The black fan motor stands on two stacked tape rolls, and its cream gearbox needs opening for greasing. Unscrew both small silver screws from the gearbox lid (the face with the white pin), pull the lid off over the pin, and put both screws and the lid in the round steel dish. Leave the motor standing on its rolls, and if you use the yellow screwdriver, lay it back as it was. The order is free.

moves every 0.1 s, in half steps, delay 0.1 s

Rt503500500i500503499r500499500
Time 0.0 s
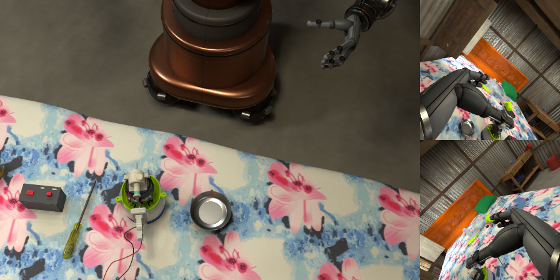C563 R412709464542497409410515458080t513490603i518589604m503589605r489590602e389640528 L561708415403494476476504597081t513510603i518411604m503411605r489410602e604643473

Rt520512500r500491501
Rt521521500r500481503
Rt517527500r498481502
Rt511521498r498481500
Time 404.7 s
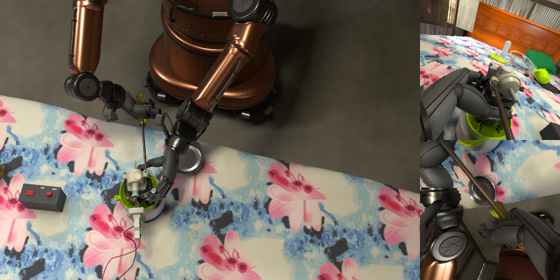C563 R473776413599504512496600499000t529546596i517534555m505533555r493529551e439717478 L461783364413534465463501593056t513496605i517428606m503428605r489425602e530734459

R498510500497500536500
R496512500497498538500
R494510499497498538500
R496510498497500538500
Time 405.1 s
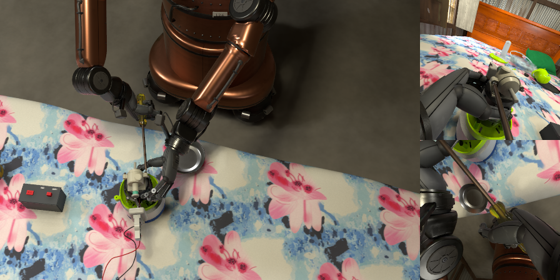C563 R473779413595529511472596496000t529546596i517534555m505533555r493529551e440704477 L461783364413534465463501593056t513496605i516428605m503428605r490425602e530734459

R496510498497500538500
R492510499497498538500
R492510497497498538500
R490510497497498538500
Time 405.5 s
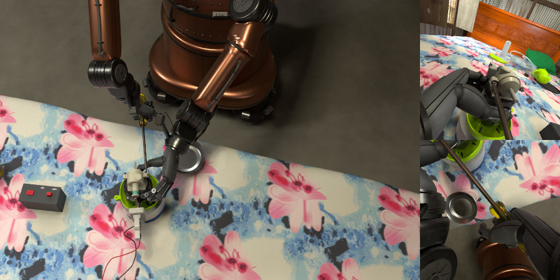C563 R471783413583554510446584493000t529546596i517534555m505533555r493529551e447695476 L461783364413534465463501593056t513496605i516428606m503428605r490425602e530734459

R490508497497498538500
R492508497497500536500
R496500498500500522500
Li500521497r500505500
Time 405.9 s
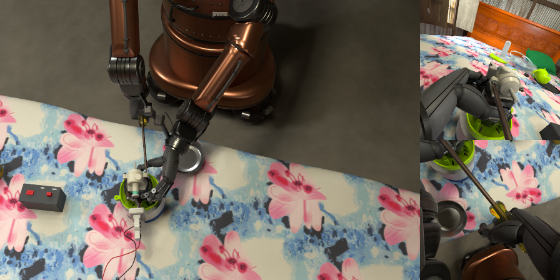C563 R468786412566575508425566490000t529546596i517534555m505533555r493529551e457690475 L461783364413534465463501593056t513496605i516428605m503428605r490425602e530734459

hold
R500498498
hold
hold
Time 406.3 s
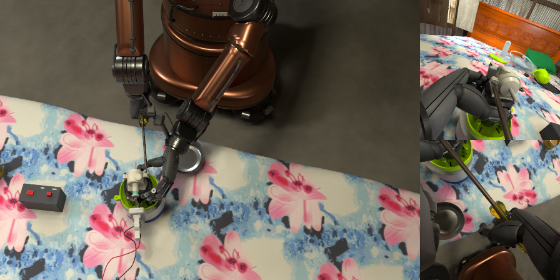C563 R468786412563577508424564491000t529546596i517534555m505533555r493529551e459689475 L461783364413534465463501593056t513496605i517428606m503428605r490425602e530734459

R499498512
R496496522502498498500
R502494518504498478500
R509488507506500457500
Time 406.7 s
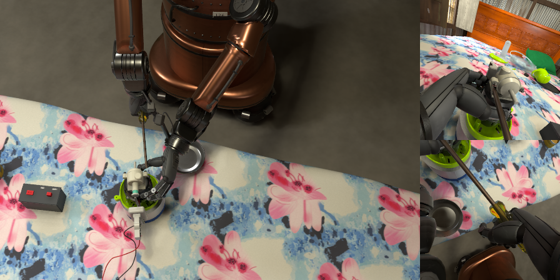C563 R468785415565575509426566490000t529546596i517534555m505533555r493529551e458687476 L461783364413534465463501593056t512496605i517428605m503428605r490425602e530734459

R512484501505502447500
R510482501505500445500
R508480499505500443500
R508478499505502443500
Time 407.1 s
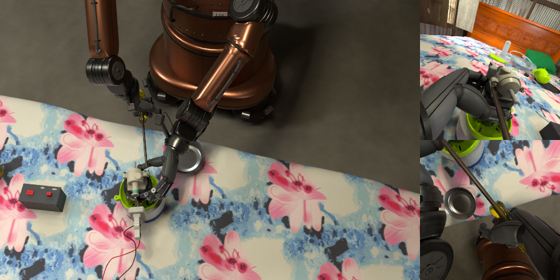C563 R472781415589544511457590494000t529546596i517534555m505533555r493529551e444694477 L461783364413534465463501593056t512496605i517428605m503428605r490425602e530734459

R506478499505502443500
R500482500504500449500
R498488502503500468500
hold
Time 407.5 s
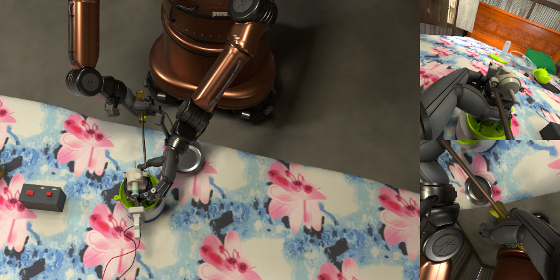C563 R473776415599506511494600498000t529546596i517534555m505533555r493529551e435710479 L461783364413534465463501593056t512496605i517428605m503428605r490425602e530734459

hold
R500498500
Lm501511499r499505501
R500500496
R501500490
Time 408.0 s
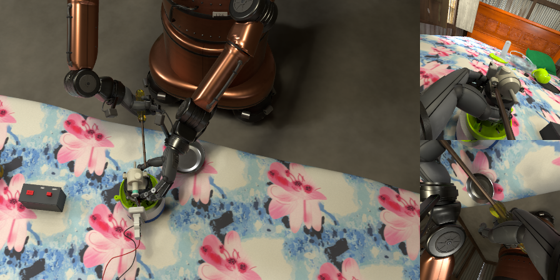C563 R473775415599504511496600499000t529546596i517534555m505533555r493529551e435712479 L461783364413534465463501593056t512496605i517428605m503428606r489425602e530734459

R503500488
R503500490 Lt503467495r500503500
R501500492
R499500492498500502500
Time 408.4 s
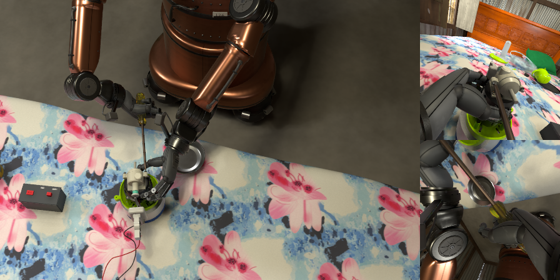C563 R473776413599504512496600499000t529546596i517534555m505533555r493529551e438716479 L461783364413534465463501593056t512496605i517428605m504428606r489425603e530734459

R500506496497500516500
R500508500499500530500
R496510500497498536500
R498512498497498536500
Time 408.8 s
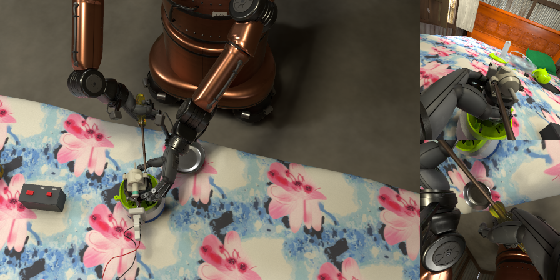C563 R473778412598519511482598497000t529546596i517534555m505533555r493529551e438711478 L461783364413534465463501593056t513496605i517428605m504427606r489425603e530734459

R494512499497498538500
R496512498497500538500
R496510498497500538500
R492510499497498538500
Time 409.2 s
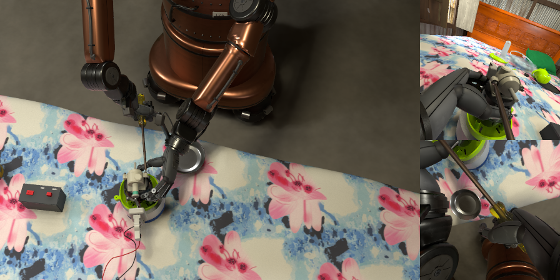C563 R472782412589545510456589494000t529546596i517534555m505533555r493529551e443699477 L461783364413534465463501593056t513496605i517428605m504427606r489425603e530734459

R492510497497498538500
R492508497499498538500
R490506497499498538500
R488508497497498536500
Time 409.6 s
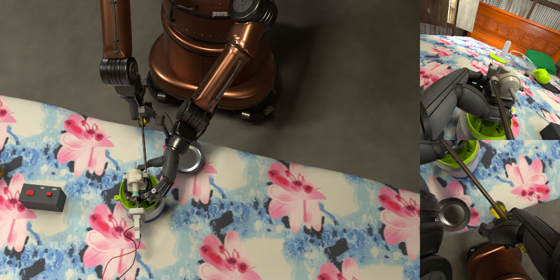C563 R469785412573568509433573491000t529546596i517534555m505533555r493529551e452692476 L461783364413534465463501593056t513496605i517428605m504427606r489425603e530734459

R496504496498500522500
R500500498501500508500
hold
hold
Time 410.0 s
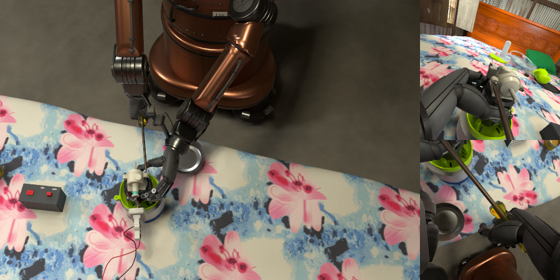C563 R468786412563577507424564490000t529546596i517534555m505533555r493529551e459689475 L461783364413534465463501593056t513496605i517428605m504427606r489425603e530734459

Lt501468495i500521497m500512498r500504500
hold
R500500502500500500500
R501498512502500500500
R498492522506498497500
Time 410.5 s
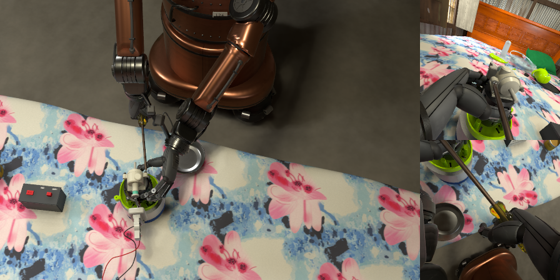C563 R468786413563577507424564489000t529546596i517534555m505533555r493529551e459689475 L461783364413534465463500593056t512496605i517428605m503427606r489425602e530734459

R504492518506498477500
R511488507506500457500
R512482501507502447500
R510478501507500443500
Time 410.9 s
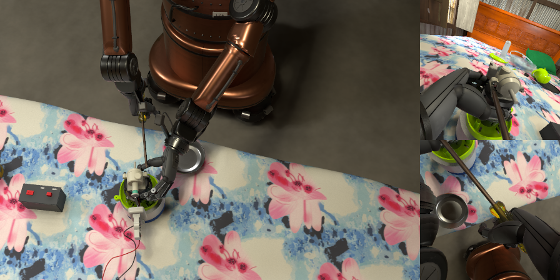C563 R470784415578562510439579492000t529546596i517534555m505533555r493529551e451689476 L461783364413534465463501593056t512496605i517428605m503428606r489425602e530734459

R508478501505500443500
R508480501505502445500
R508478499505502445500
R502478500505500447500
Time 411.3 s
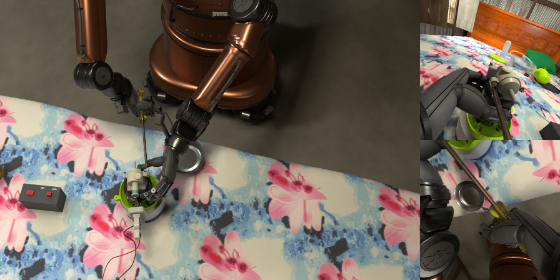C563 R473778415596524512477597497000t529546596i517534555m505533555r493529551e438701478 L461783364413534465463501593056t512496605i517428605m503428606r489425602e530734459

R498486502503500468500
hold
R502498500500500498500
hold
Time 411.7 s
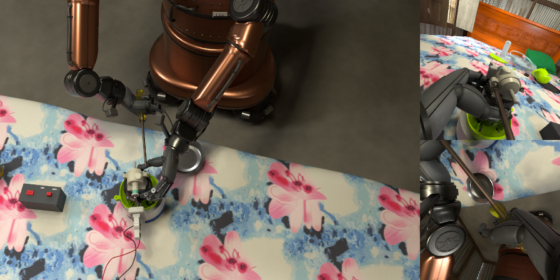C563 R473775416599504512496600499000t529546596i517534555m505533555r493529551e435712479 L461783364413534465463501593056t512496605i517428605m503428606r489425602e530734459

hold
R498500500
hold
hold
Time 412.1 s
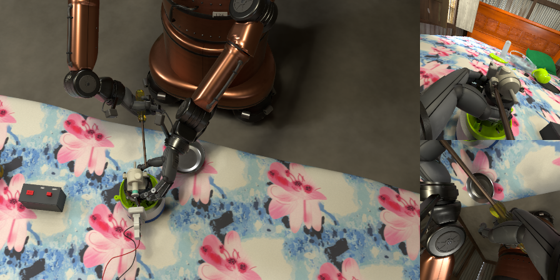C563 R473775415599503512497600499000t529546596i517534555m505533555r493529551e436713479 L461783364413534465463501593056t512496605i517428605m503428606r489425602e530734459

R500500500
hold
hold
hold
R500500496
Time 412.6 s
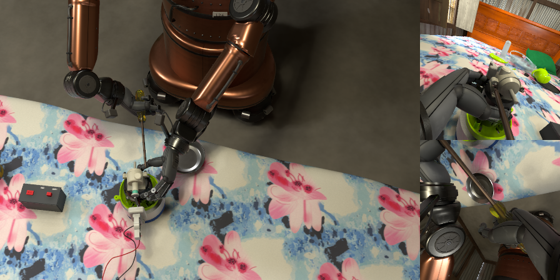C563 R473775415599504512497600499000t529546596i517534555m505533555r493529551e436713479 L461783364413534465463501593056t512496605i517428605m503428606r489425602e530734459

R499500492
R501500490
R501500490
R501500492 Lt503467495r501504500
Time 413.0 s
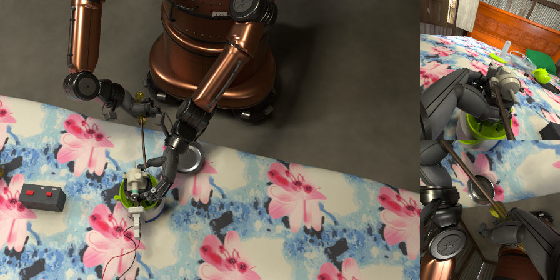C563 R473776413599504512496600499000t529546596i517534555m505533555r493529551e438716479 L461783364413534465463501593056t512496605i517428605m503428606r489425602e530734459

R501500494498500502500
R499504494497500516500
R500508498497500530500
R500508500497500536500
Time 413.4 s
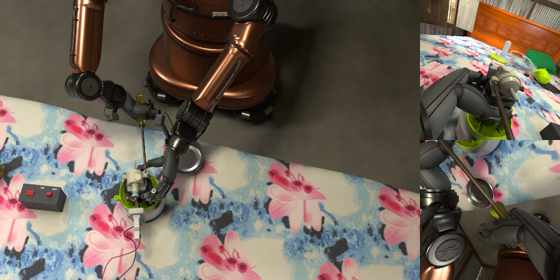C563 R473777412599512512488599498000t529546596i517534555m505533555r493529551e439716478 L461783364413534465463500593056t513496605i517428605m503427606r490425602e530734459

R498510500497500538500
R494514499495498539500
R494512497495498539500
R494508497497498538500
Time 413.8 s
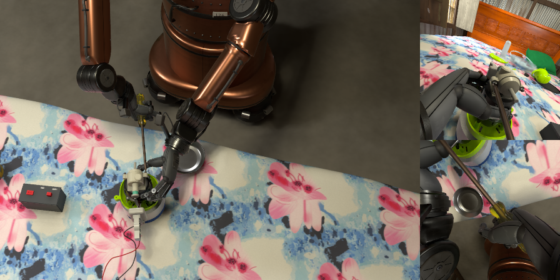C563 R472781413592539511462592494000t529546596i517534555m505533555r493529551e441702477 L461783364413534465463501593056t513496605i518428605m503427606r490425602e530734459

R492508499497498538500
R494508499497500538500
R494508497497500538500
R490508497497498538500
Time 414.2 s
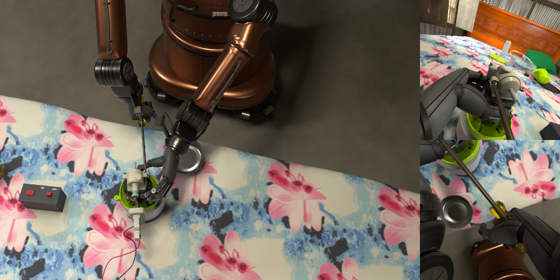C563 R470784412577563509438578492000t529546596i517534555m505533555r493529551e449693476 L461783364413534465463501593056t513496605i518428605m503427606r490425602e530734459

R490506497497498534500
R492502497498498522500
hold
hold
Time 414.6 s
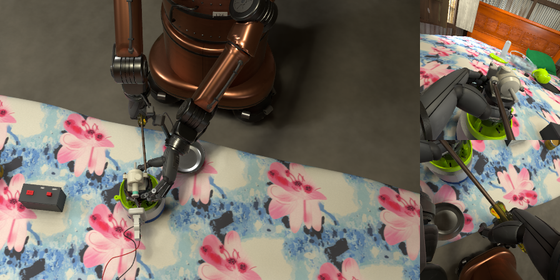C563 R467786412563577508424564490000t529546596i517534555m505533555r493529551e458689475 L461783364413534465463500593056t513496605i518428605m503428606r490425602e530734459

hold
hold
R499498512
R500498522502500498500
R508494517504500478500
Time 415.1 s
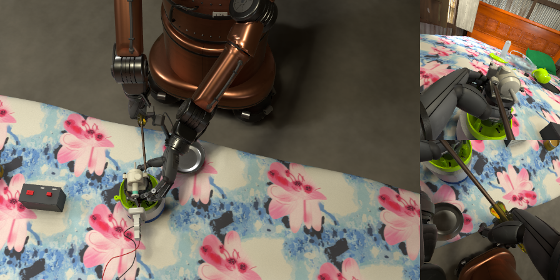C563 R467786413563577508423564489000t529546596i517534555m505533555r493529551e458688476 L461783364413534465463500593056t512496605i518428605m503428606r490425602e530734459

R513488507506500455500
R510484501507500447500
R510480501507500445500
R512480501505502443500
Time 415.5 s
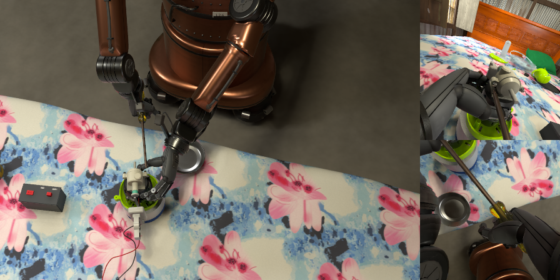C563 R470784415581557511443582493000t529546596i517534555m505533555r493529551e447692477 L461783364413534465463501593056t512496605i518428605m504428606r490425602e530734459

R508480501505502443500
R506480499505502445500
R504480500506502449500
R500486502503500468500
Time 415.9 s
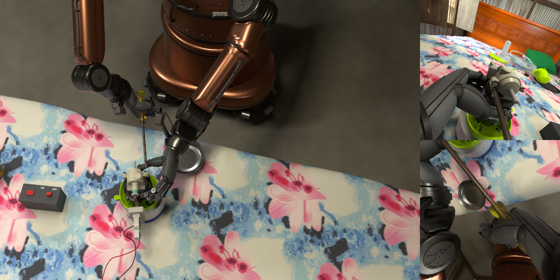C563 R473778415598519511482598498000t529546596i517534555m505533555r493529551e437706479 L461783364413534465463501593056t512496605i518428605m504428606r490425602e530734459

R498494502501500488500
hold
hold
R500500500
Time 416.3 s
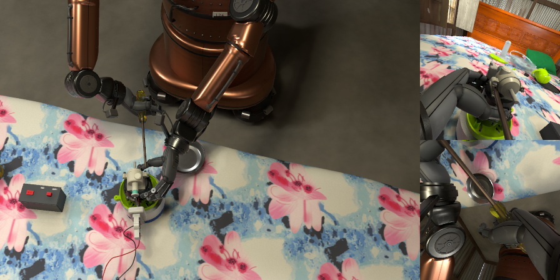C563 R473776415599504511496600499000t529546596i517534555m505533555r493529551e435713479 L461783364413534465463501593056t512496605i518428605m504428606r490425602e530734459

R500500496
R499500492
R499500490
R501500490
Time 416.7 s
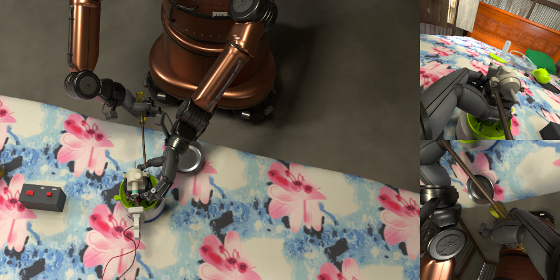C563 R473776414599504511496600499000t529546596i517534555m505533555r493529551e436714479 L461783364413534465463501593056t512496605i518428605m504428606r490425602e530734459

R501500490
R501498492500500502500
R502502496499500516500
R500508498497500530500
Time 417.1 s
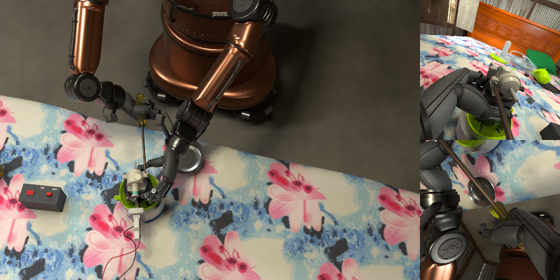C563 R473777412599506511494600499000t529546596i517534555m505533555r493529551e439718478 L461783364413534465463500593056t513496605i517428605m503428606r490425602e530734459

R496512500495498537500
R496510500497498538500
R498510498497500538500
R496510496497500538500
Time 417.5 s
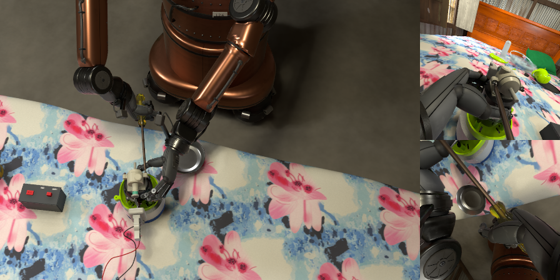C563 R472780412594532510468595496000t529546596i517534555m505533555r493529551e440705477 L461783364413534465463500593056t513496605i517428605m503428606r490425602e530734459

R492510499497498538500
R492510499497498538500
R490508497497498538500
R494508497497500538500
